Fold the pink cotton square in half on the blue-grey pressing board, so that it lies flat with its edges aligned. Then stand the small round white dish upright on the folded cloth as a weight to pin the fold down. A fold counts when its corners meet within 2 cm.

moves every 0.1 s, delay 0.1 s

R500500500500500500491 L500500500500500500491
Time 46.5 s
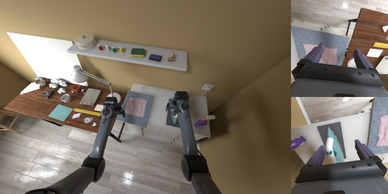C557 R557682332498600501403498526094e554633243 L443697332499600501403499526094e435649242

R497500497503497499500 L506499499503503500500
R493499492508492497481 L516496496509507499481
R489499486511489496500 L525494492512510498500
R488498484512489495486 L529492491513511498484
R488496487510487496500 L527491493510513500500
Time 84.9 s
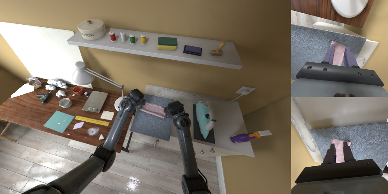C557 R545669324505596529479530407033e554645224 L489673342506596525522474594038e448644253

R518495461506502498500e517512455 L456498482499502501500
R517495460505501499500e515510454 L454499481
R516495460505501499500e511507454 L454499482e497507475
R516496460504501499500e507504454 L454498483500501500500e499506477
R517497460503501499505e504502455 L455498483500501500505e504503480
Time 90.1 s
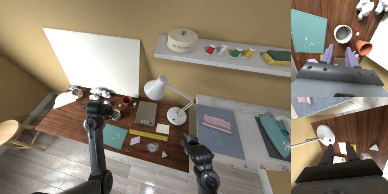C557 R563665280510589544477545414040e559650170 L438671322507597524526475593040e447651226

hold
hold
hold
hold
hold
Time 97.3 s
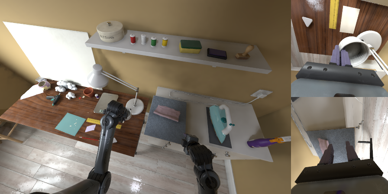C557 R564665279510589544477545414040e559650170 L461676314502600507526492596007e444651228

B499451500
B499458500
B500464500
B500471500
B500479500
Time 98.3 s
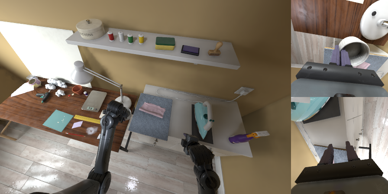C557 R563665280510589544477545414040e559650170 L461675315502600508526492596007e444651228

hold
hold
hold
L511500504
L524500508
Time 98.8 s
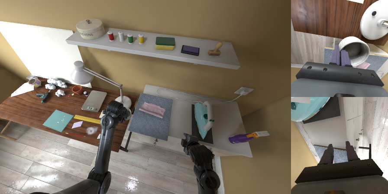C557 R564665279510589544477545414040e559650170 L461676315502600508526492596007e444651228

L533499511
L538499511
L543498512
L546497514
L547497515500501499500
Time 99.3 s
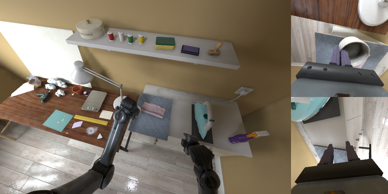C557 R564665279510589544477545414040e559650170 L482675320502600507526492596007e447649237

L547498515
L546499515
L544500515
L540504513
L533510510
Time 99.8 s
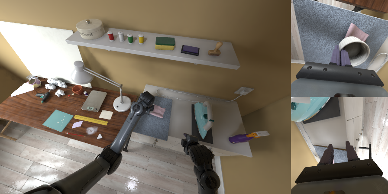C557 R564665280510589544477545414040e559650170 L504675328502600507527493596007e456643251

L521517507
L509521504
L502518501
L501513500
L501507501
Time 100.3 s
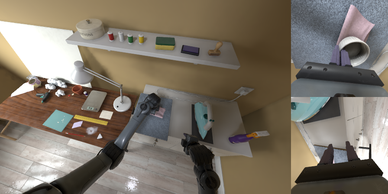C557 R564665280510589544477545414040e559650170 L515685331503600507527493596007e459639256

L500502501
hold
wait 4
L499499501
hold
hold
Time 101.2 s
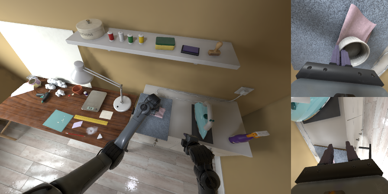C557 R564665279510589544477545414040e559650170 L515686331503600507527492596007e459639256

hold
L500500500500500500527
hold
hold
hold
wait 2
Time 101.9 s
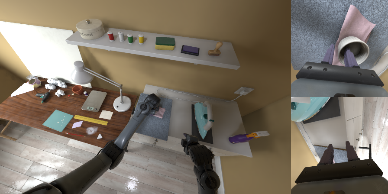C557 R564665280510589544477545414040e559650170 L515686331503600507527492596034e459639256

L500498500
L500487500502500500500
L498474499503500499500
L489466494505500499500
L479464488507500498500
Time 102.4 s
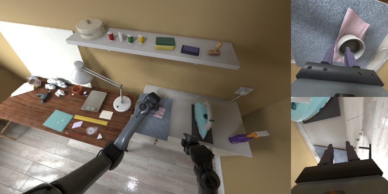C557 R564665280510589544477545414040e559650170 L514680331503599510527490596034e458640255

L468472481508501498500
L461482476509500498500
L458488474509500498500
L460489475508500498500
L466490479507500499500
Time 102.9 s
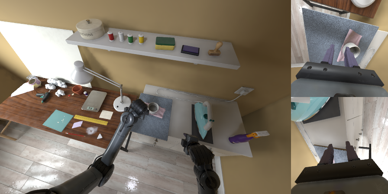C557 R563665279510589544477545414040e559650170 L495665320508596527526472592034e446649239

L473492484506500499500
L484495491
hold
hold
hold
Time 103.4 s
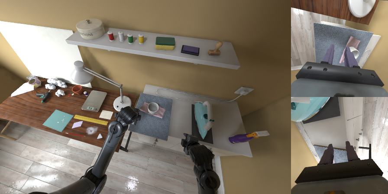C557 R564665280510589544477545414040e559650170 L485662314510594533526465590034e438652228

hold
hold
hold
hold
hold
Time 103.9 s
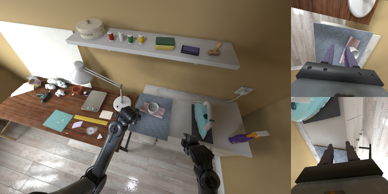C557 R564665280510589544477545414040e559650170 L485662314510594533526465590034e438652228

hold
hold
hold
hold
hold
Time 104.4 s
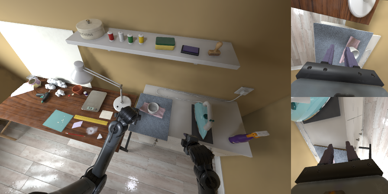C557 R564665280510589544477545414040e559650170 L485662314510594533526465590034e438652228

done
